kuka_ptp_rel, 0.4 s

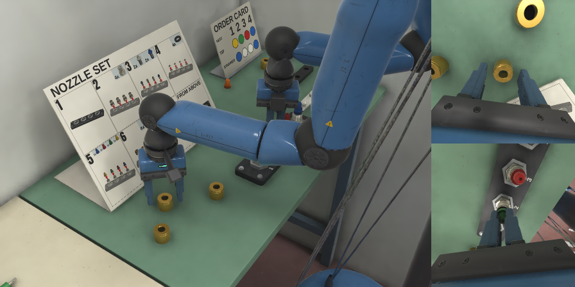R joints -40 -5 107 0 -103 -80, 328 -7 88, 0 -1 -100, -86 -50 0, 13. L joints 12 1 91 0 -92 -57, 433 290 34, 0 0 -100, 71 71 0, 54. Torso joints 831. Base. Camera -109 891 812, 44 -65 -62, -82 -57 1

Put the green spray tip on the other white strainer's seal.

R: PTP_REL {A1 0.13, A2 -0.05, A3 -0.78, A4 0.00, A5 0.80, A6 -0.13}
R: GRIP(7.8)
L: PTP_REL {A1 0.05, A2 0.40, A3 -3.52, A4 0.02, A5 3.09, A6 -0.04}
